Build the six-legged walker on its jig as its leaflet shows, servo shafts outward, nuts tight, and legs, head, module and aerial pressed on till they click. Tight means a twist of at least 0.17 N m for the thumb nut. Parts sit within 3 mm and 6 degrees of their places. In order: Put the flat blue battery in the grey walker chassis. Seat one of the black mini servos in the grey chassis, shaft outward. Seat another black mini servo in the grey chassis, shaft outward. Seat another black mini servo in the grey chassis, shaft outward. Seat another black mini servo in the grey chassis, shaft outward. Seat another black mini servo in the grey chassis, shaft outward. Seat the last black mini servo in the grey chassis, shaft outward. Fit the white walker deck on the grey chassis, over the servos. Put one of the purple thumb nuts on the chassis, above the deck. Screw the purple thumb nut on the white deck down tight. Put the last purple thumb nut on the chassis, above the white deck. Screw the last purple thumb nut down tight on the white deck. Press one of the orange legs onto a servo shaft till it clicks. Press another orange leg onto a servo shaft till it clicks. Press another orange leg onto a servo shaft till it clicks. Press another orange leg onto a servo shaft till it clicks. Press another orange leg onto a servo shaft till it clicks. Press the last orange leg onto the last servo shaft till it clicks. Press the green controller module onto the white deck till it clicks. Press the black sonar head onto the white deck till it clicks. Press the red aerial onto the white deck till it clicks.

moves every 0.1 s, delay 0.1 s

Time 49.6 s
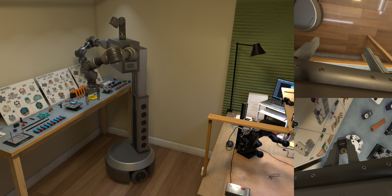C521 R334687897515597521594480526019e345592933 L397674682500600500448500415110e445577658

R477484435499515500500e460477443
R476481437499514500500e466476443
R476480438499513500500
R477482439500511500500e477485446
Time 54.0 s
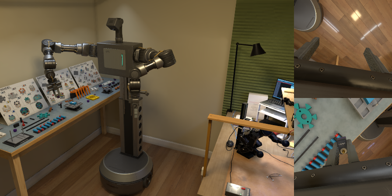C521 R316674714508596525581479554019e296577749 L482674631500600501510501401110e535577642

B499500482
B500500472
R499501500 L498501499 B500500462
R498501500 L497501499 B500500453
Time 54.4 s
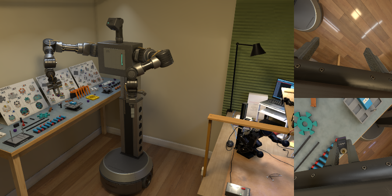C521 R313674724509597524585480549019e295577759 L473674630500600500503500400110e526577637

B500500444
B500500437
B500500431
R500499502 L500499501 B500500424
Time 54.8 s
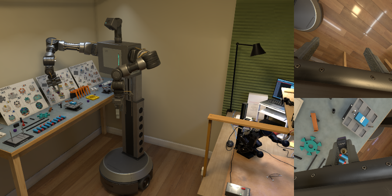C521 R307674744513597523591479536019e294577778 L451674628500600500489500401110e509577628

R500500501 L499500500 B500500421
B500500417
B500500414
L500499501 B500500413
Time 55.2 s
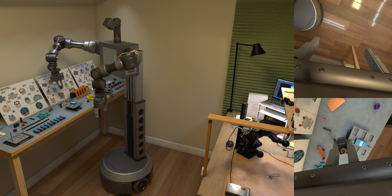C521 R304674777518597519597479514019e299577812 L417674631500600500466500406110e475577619

B499500415
B499500415
B500500418
B500500423
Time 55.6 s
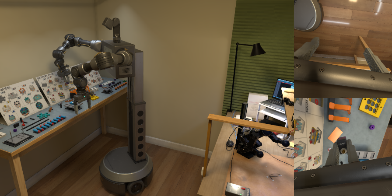C521 R309674813522597514597479490019e313577847 L384674643500600500445500417110e436577617

B500500429
B500500434
B500500440
L501500499 B500500448
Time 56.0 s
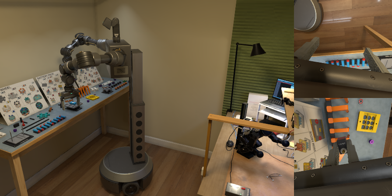C521 R321674842524597509593479469019e336577879 L357674660500600500428500431110e398577625

R500499499 B500500458
L501500499 B500500468
L501500498 B500500478
B500500488
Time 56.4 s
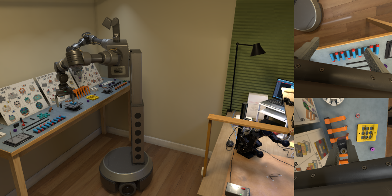C521 R328674854525597506589479460019e345577888 L347674669500600500422500438110e385577630

R500500498 L502500498
hold
hold
hold
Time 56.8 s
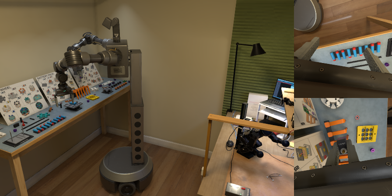C521 R329674855525597506589479459019e347577890 L346674670500600500421500439110e383577631

hold
R501501492
R502502480
R503505461501500500500
R504507446
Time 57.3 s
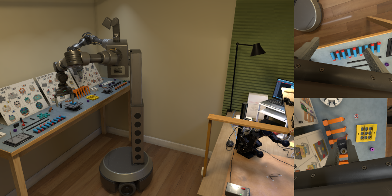C521 R329674851525597506589479459019e346577888 L346674670500600500421500439110e383577631

R504508435501500501500e475507452
R505509431501500501500e476507446
R505509430502500501500e477509440
R506509430502500501500e481512436
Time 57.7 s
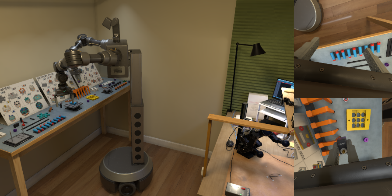C521 R331678827524597508589481459019e336580869 L346674670500600500421500439110e383577631

R506509430e486511434
R506510431501500501500
R505509430502500501500e496503427
R505509430502499501500e502501424
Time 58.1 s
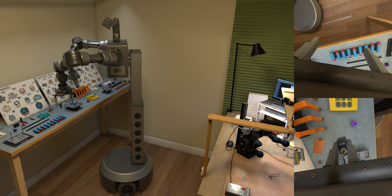C521 R334682795523597511589483458019e330585835 L346674670500600500421500439110e383577631

R505509430502499502500e508504425
R506510430
R505513431501500501500
R504520435501500501500
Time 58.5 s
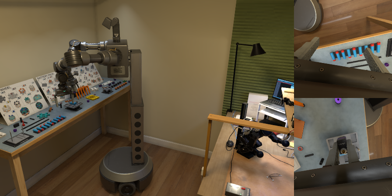C521 R336686766522596514590485458019e335589804 L346674670500600500421500439110e383577631

R504533450
R502544466500500502500
R500541482e520547473
R498528495e514547490
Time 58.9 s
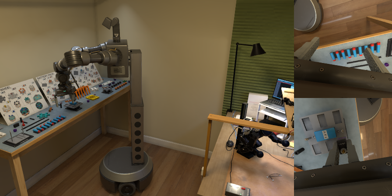C521 R337700747521596516590487458019e346604784 L346674670500600500421500439110e383577631

R499515504500500500500e507533500
R500506506
hold
hold
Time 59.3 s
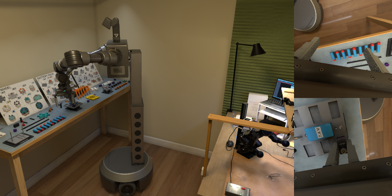C521 R337705747521597515590487458019e348613785 L346674670500600500421500439110e383577631

hold
R500501501e502506498
R500503503501500499500e505508498
R500504503e505508498
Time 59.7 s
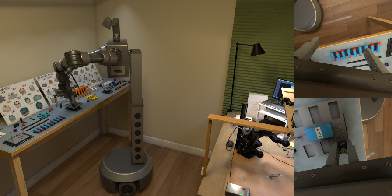C521 R337706747521597516590487458019e348613785 L346674670500600500421500439110e383577631

R501504501500500500500e502507500
hold
R500501500
hold
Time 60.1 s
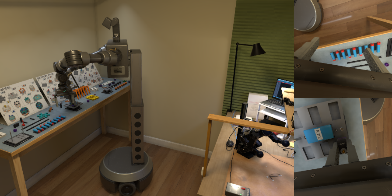C521 R337707748522596516590487458019e349616784 L346674670500600500421500439110e383577631

hold
hold
R500497500
R500495500
R500495500
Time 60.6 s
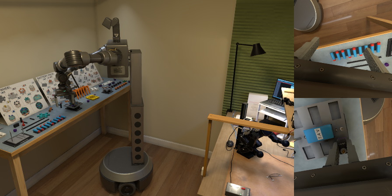C521 R337707747522596516590487458019e349616784 L346674670500600500421500439110e383577631

R500497500
R500498500
hold
hold
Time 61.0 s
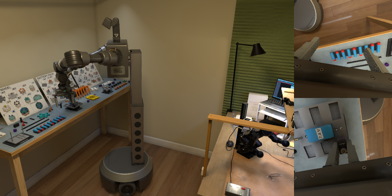C521 R337705747522596516590487458019e349615784 L346674670500600500421500439110e383577631

hold
R499500500500500503500
R499501499499500508500e489493512
R499502499499500513500
R499502500498500515500e488490514
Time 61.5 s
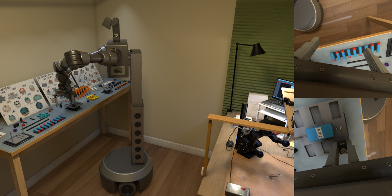C521 R337706747514598516591493458019e346613788 L346674670500600500421500439110e383577631

R499501499498500515500
R499500499498500514500
R500502498498500511500
R499503499499500506500
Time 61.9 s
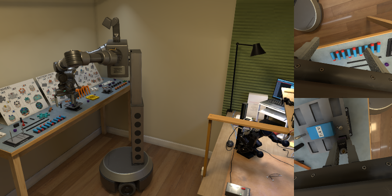C521 R337706747496599513590509458019e344612791 L346674670500600500421500439110e383577631

R501504501
R503502502
R504501502500500499500
R503502501500500497500
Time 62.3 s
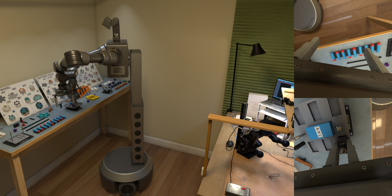C521 R337708747491599512590514458019e344613792 L346674670500600500421500439110e383577631

R501503501501500494500
R500504500501500491500e503501494
R499504500501500490500e503498491
R499503500501500491500e504498491
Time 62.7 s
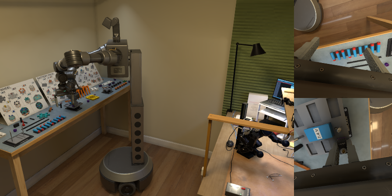C521 R337709747498599513591507458019e344613791 L346674670500600500421500439110e383577631

R499501500500500495500
R499501500500500498500
hold
hold
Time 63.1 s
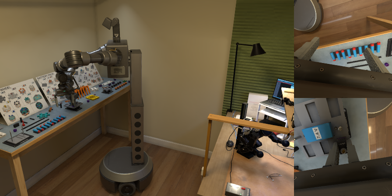C521 R337709747507599514591499458019e345613788 L346674670500600500421500439110e383577631

R500501500500500500511
hold
hold
R499500501
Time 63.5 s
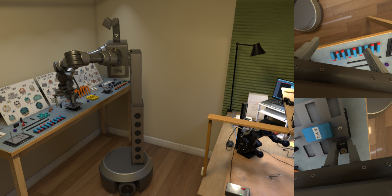C521 R337709746507599514591499458029e346613788 L346674670500600500421500439110e383577631

hold
hold
hold
hold
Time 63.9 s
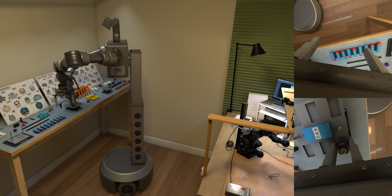C521 R337709747507599514591499458029e345613788 L346674670500600500421500439110e383577631

R500491500
R500480502e493481505
R499464508499500501500e485462514
R499455519499501501500e480451525
R497461540499503500500e475453542
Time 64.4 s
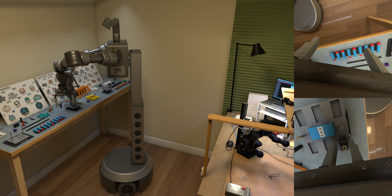C521 R337702748507599514591500458030e342605791 L346674670500600500421500439110e383577631

R497476559500504499500e475469557
R496490570499504499500e477484569
R495497572499505500500e482492572 Le499499501
R496500572499506500500e488496572
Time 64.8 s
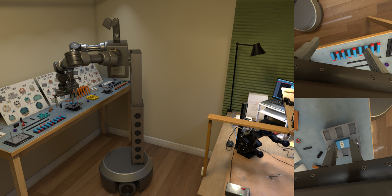C521 R335691768506599513589500454030e333591812 L346674670500600500421500439110e383577631

R497501571499506500500e494495571
R496500571499506501500
R496500571499506501500
R496500571499506501500e511503575
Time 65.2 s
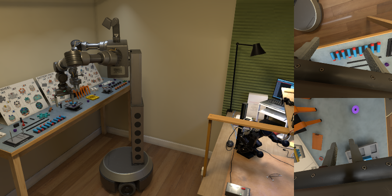C521 R333691797506599510585500447030e330589841 L346674670500600500421500439110e383577631

R496501571498507500500e518503575
R499501571498507501500e524500571
R501500570499507501500e528496567
R506499570499507501500e534495565
